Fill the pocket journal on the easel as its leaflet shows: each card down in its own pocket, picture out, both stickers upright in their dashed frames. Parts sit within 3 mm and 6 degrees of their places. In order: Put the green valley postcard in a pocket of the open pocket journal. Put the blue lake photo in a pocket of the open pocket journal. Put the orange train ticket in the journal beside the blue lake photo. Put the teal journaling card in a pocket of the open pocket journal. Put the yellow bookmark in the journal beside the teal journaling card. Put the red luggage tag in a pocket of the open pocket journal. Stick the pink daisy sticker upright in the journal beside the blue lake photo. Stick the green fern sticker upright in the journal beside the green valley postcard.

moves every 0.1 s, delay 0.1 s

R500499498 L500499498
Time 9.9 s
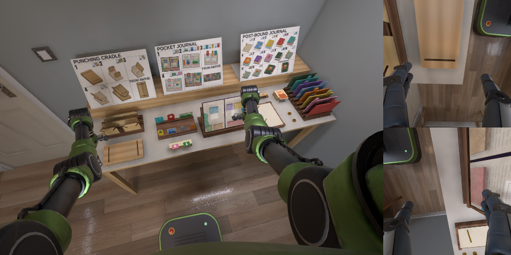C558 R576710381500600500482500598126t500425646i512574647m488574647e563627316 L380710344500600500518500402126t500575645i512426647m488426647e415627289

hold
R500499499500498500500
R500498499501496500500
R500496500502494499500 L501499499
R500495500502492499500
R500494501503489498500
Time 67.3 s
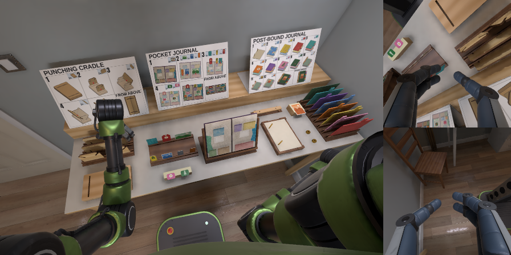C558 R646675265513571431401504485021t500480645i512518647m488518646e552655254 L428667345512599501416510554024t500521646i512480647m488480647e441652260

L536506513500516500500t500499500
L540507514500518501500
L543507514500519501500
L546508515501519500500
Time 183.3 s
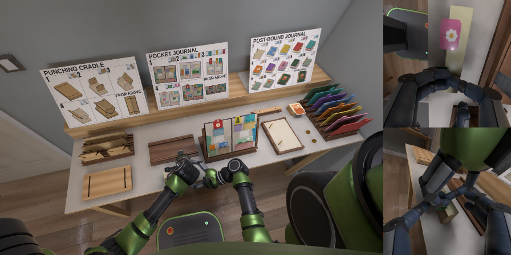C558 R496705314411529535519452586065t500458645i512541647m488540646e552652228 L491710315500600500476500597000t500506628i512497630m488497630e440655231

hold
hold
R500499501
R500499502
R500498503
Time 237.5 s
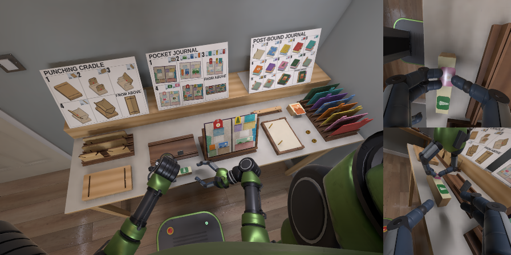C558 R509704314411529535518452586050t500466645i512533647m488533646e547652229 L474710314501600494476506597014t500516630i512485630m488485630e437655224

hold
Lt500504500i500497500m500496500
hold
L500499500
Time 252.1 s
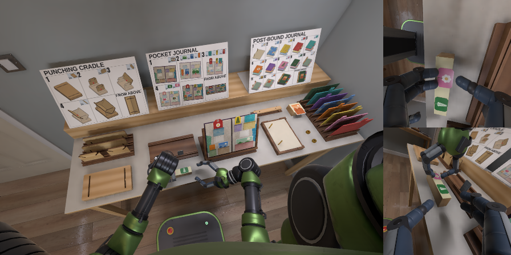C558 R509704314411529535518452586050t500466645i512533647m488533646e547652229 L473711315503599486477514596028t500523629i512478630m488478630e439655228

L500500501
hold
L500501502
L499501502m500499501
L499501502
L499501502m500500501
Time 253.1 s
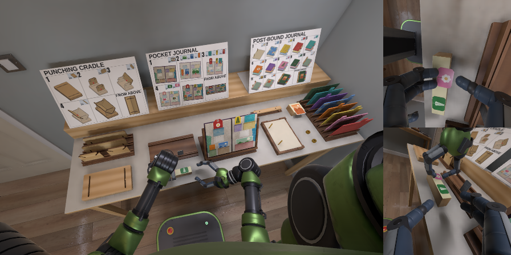C558 R509704314411529535518452586050t500466645i512533647m488533646e547652229 L473711317503599486477514596029t500523629i512478630m488477631e440655229

hold
hold
L500500500m500502501
L500499499
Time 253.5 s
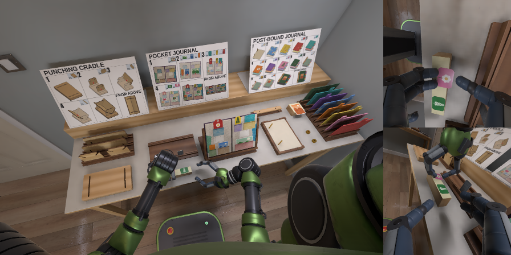C558 R509704314411529535518452586050t500466645i512533647m488533646e547652229 L473711317503599486477514596029t500523629i512478630m488477630e440655229

L500498499
L500498498m500501500
L501497498t500498499i500502500m500502499
L502497497t500496499m500502499
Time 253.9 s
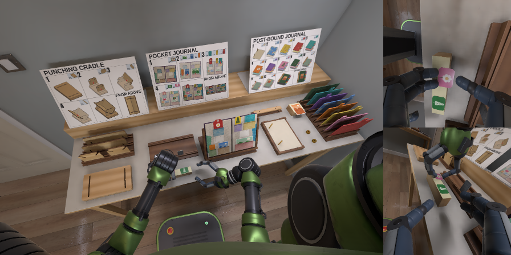C558 R509704314411529535518452586050t500466645i512533647m488533646e547652229 L473710316503599486477514596028t500523629i512478630m488479631e440655228

L502497497t500496498i500503499m500503498
L502498497t500501501i500500501m500501500
L501499497t500499500i500502500m500502500
L501499497t500499502m500501501
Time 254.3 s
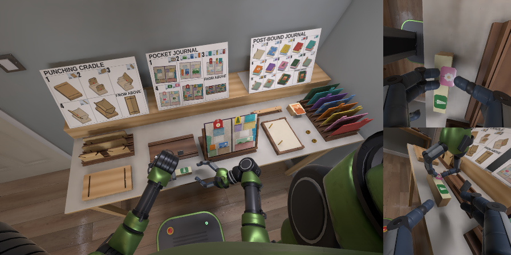C558 R509704314411529535518452586050t500466645i512533647m488533646e547652229 L474710316503599486477514596023t500521628i512480630m488481630e440655228

L501499497t500499500m500501500
L501499497t500501500i500500501m500500501
Lt500500501i500501500
L500500498
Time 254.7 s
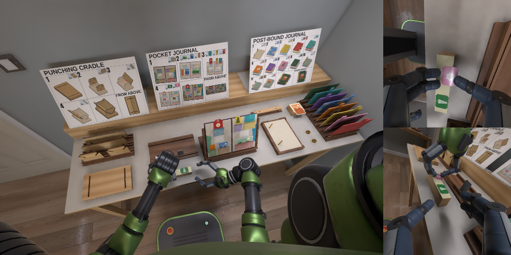C558 R509704314411529535518452586050t500466645i512533647m488533646e547652229 L474709315503599486477514596022t500520629i512481631m488482631e439655228

hold
Lt500499500
L500500499
hold
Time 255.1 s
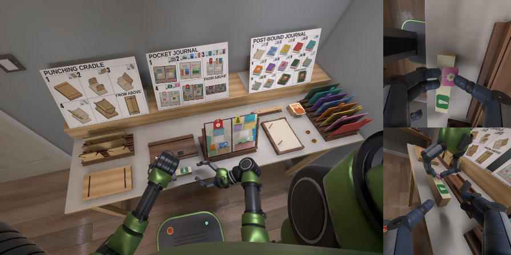C558 R509704314411529535518452586050t500466645i512533647m488533646e547652229 L474709315503599486477514596021t500519630i512482630m488482631e439655228

hold
hold
L500500499
hold
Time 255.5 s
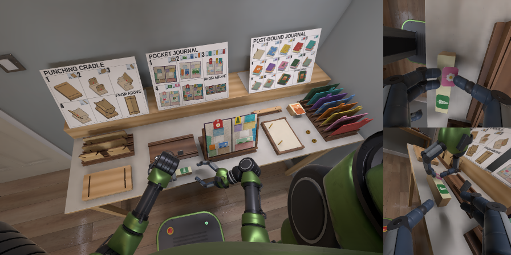C558 R509704314411529535518452586050t500466645i512533647m488533646e547652229 L474710315503599486477514596020t500519630i512482630m488482631e439655228

hold
L500500499
hold
hold
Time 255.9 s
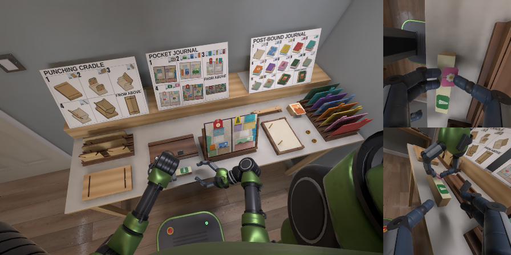C558 R509704314411529535518452586050t500466645i512533647m488533646e547652229 L474710315503599486477514596020t500519630i512482630m488482631e439655227

hold
hold
Lt500499499
Lt500497499i500501500m500502499
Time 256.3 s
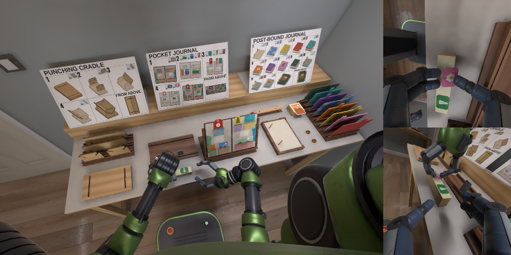C558 R509704314411529535518452586050t500466645i512533647m488533646e547652229 L474710315503599486477514596020t500519630i512482630m488482631e439655227

Lt500498500i500503500m500503500
Lt500498499i500501499m500502499
Li500501499
Lt500498499i500501500m500502499
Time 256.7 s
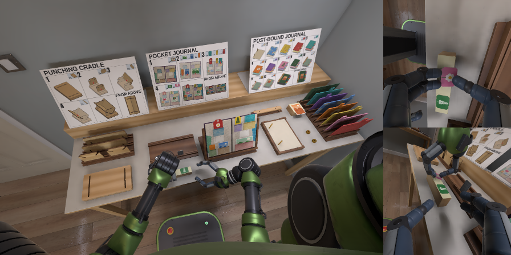C558 R509704314411529535518452586050t500466645i512533647m488533646e547652229 L474710315503599486477514596016t500517629i512483630m488484630e439655227

Li500501500
hold
hold
hold
L500499499
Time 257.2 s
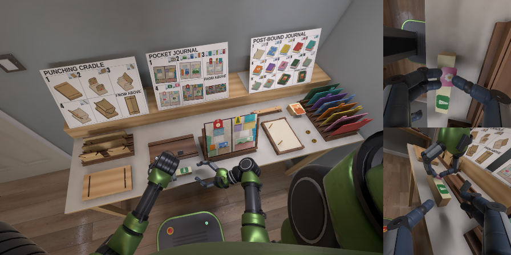C558 R509704314411529535518452586050t500466645i512533647m488533646e547652229 L474710315503599486477514596016t500516629i512484630m488484630e439655227

L500498499
L499497499
L499497499
L499497498
L500496498
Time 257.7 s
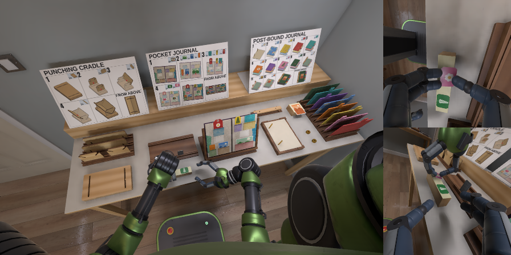C558 R509704314411529535518452586050t500466645i512533647m488533646e547652229 L474709314503599486477514596016t500517629i512484630m488484630e439655227

L501496497
hold
L500497498
hold
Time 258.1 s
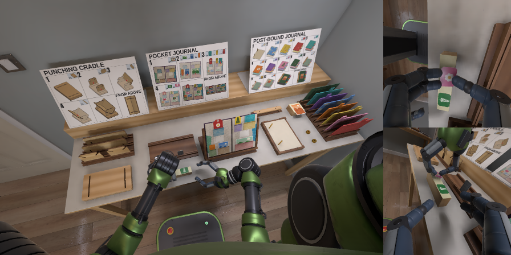C558 R509704314411529535518452586050t500466645i512533647m488533646e547652229 L474708314503599486477514596016t500517629i512484630m488484630e439655227

hold
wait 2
R503497502 L500498499
R505495505501501500500 L501496499
R508492508503501500500 L501494499501500500500
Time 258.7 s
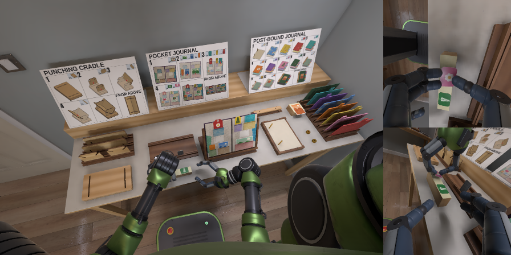C558 R509703315411529535518452586050t500466645i512533647m488533646e546652229 L474707314503599486477514596016t500517629i512484630m488484630e439655227

R510491510505502500500 L501493499
R514488512507503500500 L501492498502500500500
R517486515508504499500 L502491498
R520483518510505499500 L503488498502500500500
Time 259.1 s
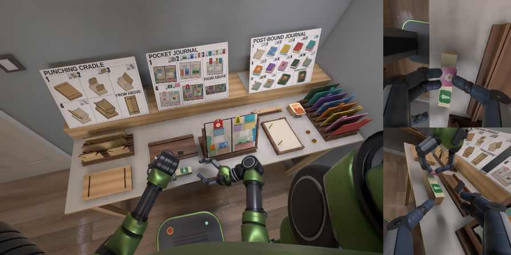C558 R513700319412527540521447582050t500466645i512533647m488533646e545652230 L474705314503599488477512596016t500516629i512484630m488484630e439655226

R522481520512505499500 L504486499503500501500
R526478521513506498500 L506486499503500501500
R530476521514506498500 L508486500504500501500
R533475520515507497500 L509486500506500501500
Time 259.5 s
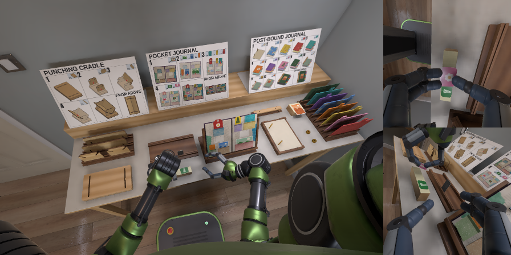C558 R520694325415523547524437574050t500466645i512533647m488533646e543653232 L476701314502600491477510597016t500516629i512484630m488484630e438655226

R534475519515507496500 L511486501508500502500
R534474517515507495500 L513486502510500502500
R535474516514507495500 L515487503510500502500
R537472514514507494500 L516487504511500502500
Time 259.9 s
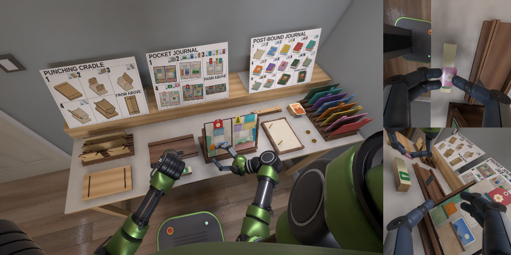C558 R532686332420518557526425560050t500466645i512533647m488533646e541653235 L479697315500600500476500597016t500516629i512484630m488484630e437655226

R538472512514507494500 L517487504511500503500
R539472511514507493500 L517487504511501503500
R540472509514507492500 L518487503511501503500
R539474508514507491500 L518488503511500502500
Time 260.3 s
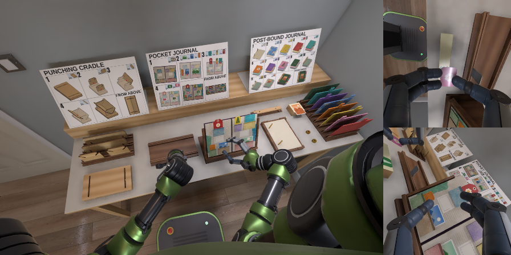C558 R546675337426514566523413544050t500466645i512533647m488533646e539653238 L485692317496599513477486596016t500516629i512484630m488484630e437655227

R538476508514506491500 L519488503510500502500
R536479509513505491500 L518489504510500502500
R534483510513503491500 L518489504511500502500
R532488511514497491500 L518490504511500503500
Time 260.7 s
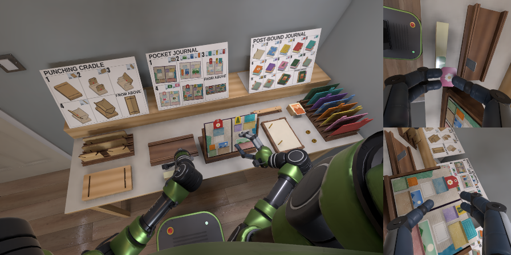C558 R557669339431511572517406531050t500466645i512533647m488533646e540654242 L491689318494597523478476594016t500516629i512484630m488484630e437655229

R530492513514491491500 L518490504511500503500
R529495516514486492500 L519491505511500502500
R528497518514484492500 L519493505511500502500
R527499519515483492500 L518494505511501502500
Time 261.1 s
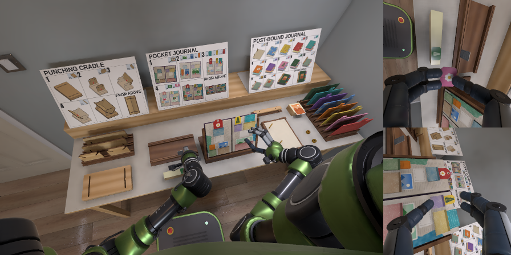C558 R568666345424506564504401515050t500466645i512533647m488533646e549655252 L498685321491593537478462590016t500516629i512484630m488484630e439655232

R526499519515483492500 L518495505510501503500
R526499519515483492500 L517496506511500503500
R526498518515484492500 L518497506511500502500
R526497517515484492500 L518497506511500502500
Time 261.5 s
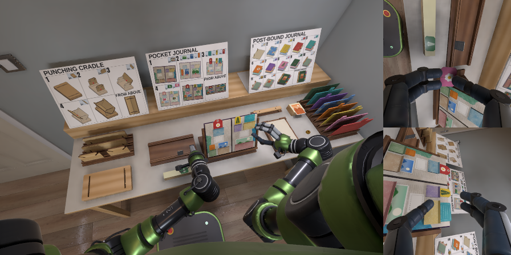C558 R575666350414503551496400499050t500466645i512533647m488533646e561654264 L502684322489588546480452586016t500516629i512484630m488484630e442655234

R525496516515484492500 L519497506511500502500
R523494515514485492500 L518497506511500503500
R521493514513486493500 L518497506511500503500
R518493512512487493500 L518497507511500502500
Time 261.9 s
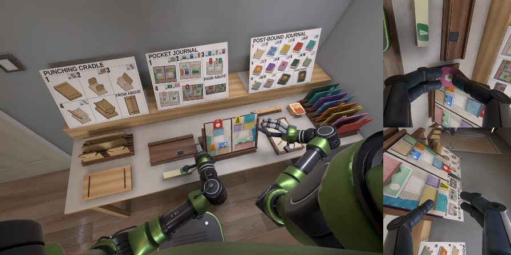C558 R584665356406504533489403480050t500466645i512533647m488533646e572651274 L509683326486580558482440578016t500516629i512484630m488484630e446655236

R517494510511489494500 L517498507511500502500
R515495508509491495500 L518498507511501502500
R513495507507493496500 L518498507510501502500
R511495505505495497500 L518498507510501502500
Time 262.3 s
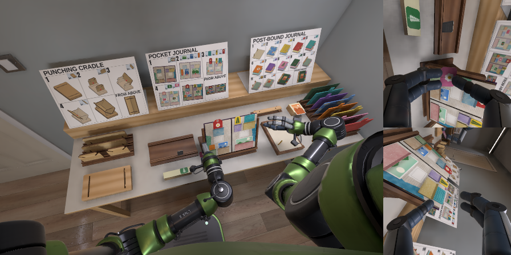C558 R589664359403507523486406468050t500466645i512533647m488533646e579647280 L515682328484572567484431570016t500516629i512484630m488484630e450655238

R508496504504496498500 L518499508511500503500
R505497502 L517500508511500503500
L516500509511500502500
L516500510510500502500
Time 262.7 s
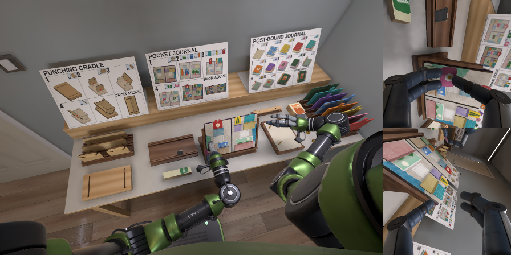C558 R592663360402507520486408464050t500466645i512533647m488533646e581645283 L521682331482564575486423563015t500516629i512484630m488484630e456654241

L516501511509500502500
L516502512508500502500
L515503512508501502500
L514504512508500502500
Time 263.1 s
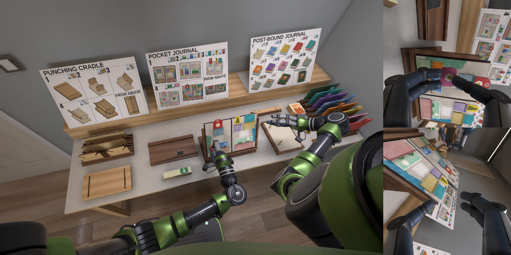C558 R592663360402507520486408464050t500466645i512533647m488533646e581645283 L526683335480556581488417554015t500516629i512484630m488484630e463652244

L513504511508500501500
L512504511507500501500
L511503510506501501500
L509502509505501501500
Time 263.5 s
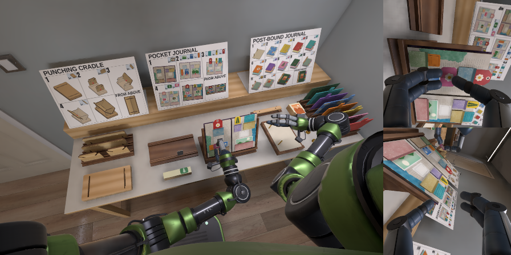C558 R592663360402507520486408464050t500466645i512533647m488533646e581645283 L531684340480548586490412546015t500516629i512484630m488484630e469650247

L507502507504500501500
L506501506503500501500
L505501504503500501500
L504500504
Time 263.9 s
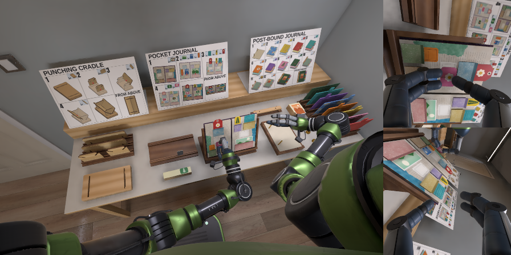C558 R592663360402507520486408464050t500466645i512533647m488533646e581645283 L533685342479544587491410543015t500516629i512484630m488484630e473649249

L504500503
hold
hold
hold
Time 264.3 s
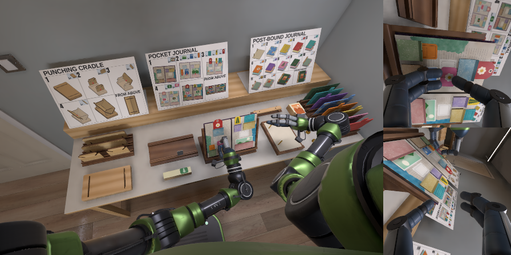C558 R592663360402507520486408464050t500466645i512533647m488533646e581645283 L534685343479543588491410542015t500516629i512484630m488484630e475648250

hold
hold
hold
R499498499 L499498499
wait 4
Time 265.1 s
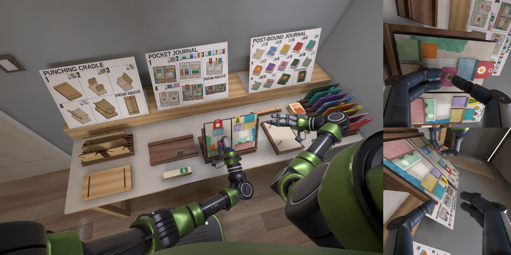C558 R592663360402507520486408464050t500466645i512533647m488533646e581645283 L534685344479543588491410542015t500516629i512484630m488484630e475648250

L498499500
L498500502
L497501503
L497502504
L497502505
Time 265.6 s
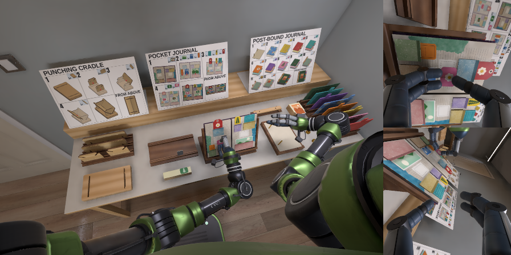C558 R592663360402507520486408464050t500466645i512533647m488533646e581645283 L534685345479543588491410542015t500516629i512484630m488484630e475648251

L497502505
L496502505
L496503505500499500500
L497502505
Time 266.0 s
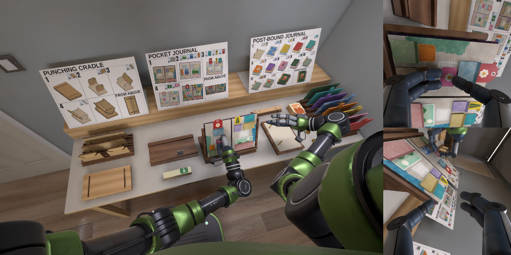C558 R592663360402507520486408464050t500466645i512533647m488533646e581645283 L533686347479543588491410542015t500516629i512484630m488484630e475647252

L498502504
L498501503
hold
hold
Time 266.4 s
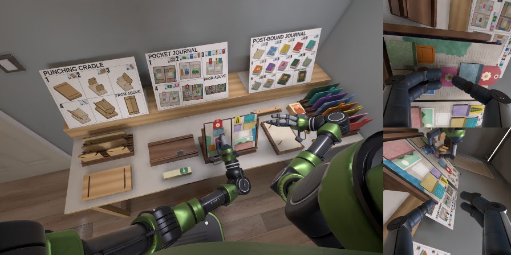C558 R592663360402507520486408464050t500466645i512533647m488533646e581645283 L533687348478543588491410542015t500516629i512484630m488484630e476647253

hold
L500500499
hold
L500500500
L499501500
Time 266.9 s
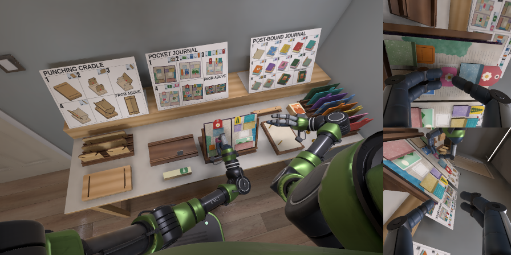C558 R592663360402507520486408464050t500466645i512533647m488533646e581645283 L533687348478543588491410542015t500516629i512484630m488484630e476647253

L499501501
hold
L499500500
hold
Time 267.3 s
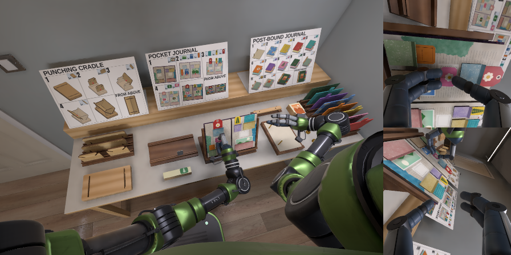C558 R592663360402507520486408464050t500466645i512533647m488533646e581645283 L533688349478543588491410542015t500516629i512484630m488484630e477646253

L499500499
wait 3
L499499500
hold
hold
L499499500
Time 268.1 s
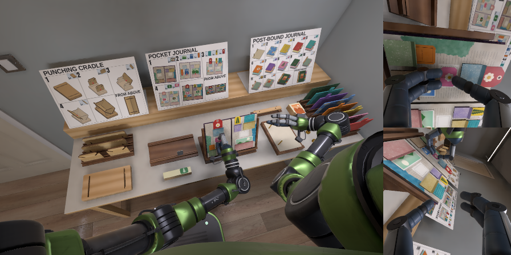C558 R592663360402507520486408464050t500466645i512533647m488533646e581645283 L533688349478543588491410542015t500516629i512484630m488484630e477646253

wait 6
L499500500
hold
hold
hold
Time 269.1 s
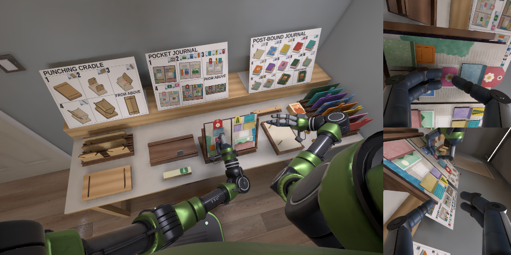C558 R592663360402507520486408464050t500466645i512533647m488533646e581645283 L533688350479543588491410542015t500516629i512484630m488485630e477646254

hold
Li500501500
hold
Lt500499500
hold
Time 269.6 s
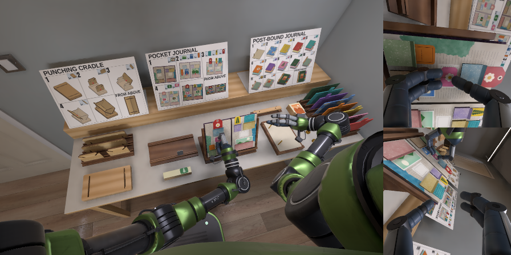C558 R592663360402507520486408464050t500466645i512533647m488533646e581645283 L533688350479543588491410542014t500516629i512484630m488485630e477646254

hold
L498499500
Lt500501500i500499500m500499501
Lt500503501i500498501m500497501
L499499500
Lt500503500i500497501m500496501
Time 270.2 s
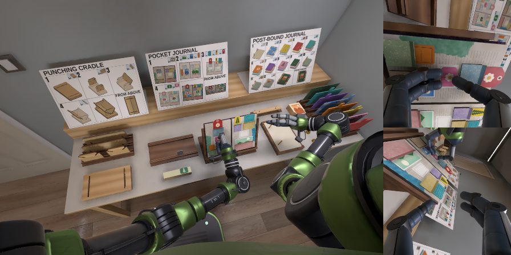C558 R592663360402507520486408464050t500466645i512533647m488533646e581645283 L532688350478543588491410542017t500518630i512484630m488484630e477646254

hold
Lt500501500i500497501
Lm500496502
L499499500
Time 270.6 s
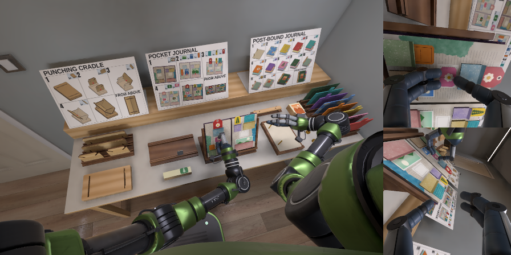C558 R592663360402507520486408464050t500466645i512533647m488533646e581645283 L533688350478543588491410542020t500519629i512482630m488483630e477646254

hold
Li500498501
L499500500
Lm500497502
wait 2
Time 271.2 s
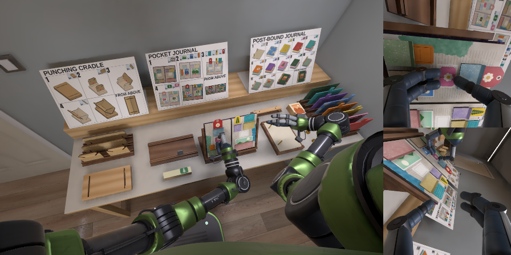C558 R592663360402507520486408464050t500466645i512533647m488533646e581645283 L533688350478543588491410542021t500519629i512481630m488482630e477646254

Lm500496502
L499501499
hold
L499502498
Li500499501m500496503
L499502498
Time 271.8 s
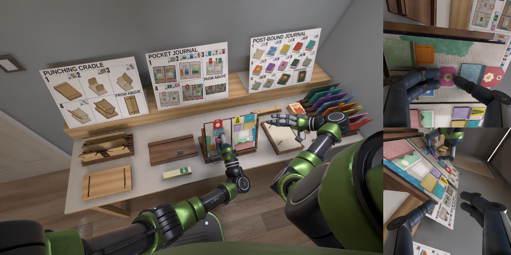C558 R592663360402507520486408464050t500466645i512533647m488533646e581645283 L533688350479543588491410542021t500519630i512481631m488482630e477646254

hold
hold
Li500500501
Lm500494503
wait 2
Lt500498499i500502499m500500501
Lt500497498i500503498m500502499
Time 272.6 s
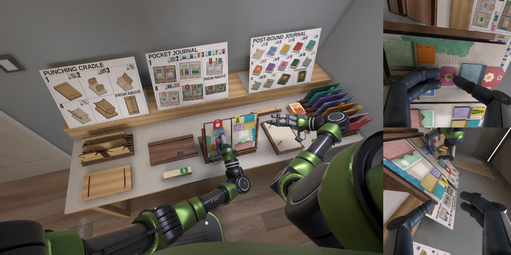C558 R592663360402507520486408464050t500466645i512533647m488533646e581645283 L533688349478543588490410542020t500519629i512482631m488484630e477646254

L499500500t500497499i500503499
hold
hold
L499499499
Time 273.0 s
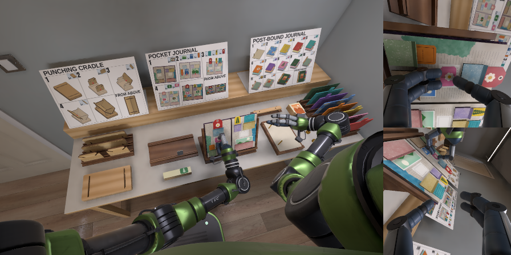C558 R592663360402507520486408464050t500466645i512533647m488533646e581645283 L533688349478543588491410542017t500518629i512483630m488485630e477646254

Lt500498499m500501500
Li500502499
hold
Lm500501500
